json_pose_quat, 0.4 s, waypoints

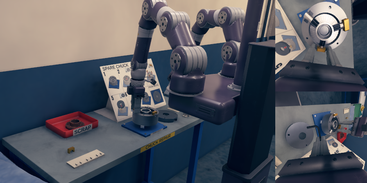R 388 -162 144, -2 71 -71, -1 71 71, 5. L 407 62 102, 0 0 -100, -88 48 0, 40. Base. Camera -486 1050 616, 64 -71 -30, -73 -68 7
{"right": {"position": [0.388, -0.162, 0.144], "rotation": [0.005, 0.010, -0.924, -0.382], "gripper": 0.005}, "left": {"position": [0.407, 0.062, 0.102], "rotation": [0.001, -0.510, 0.860, 0.002], "gripper": 0.040}, "base": [0.000, 0.000, 0.000]}

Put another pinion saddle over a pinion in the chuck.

{"right": {"position": [0.388, -0.163, 0.144], "gripper": 0.000}, "left": {"position": [0.408, 0.063, 0.105], "rotation": [0.002, -0.510, 0.860, 0.001], "gripper": 0.037}}
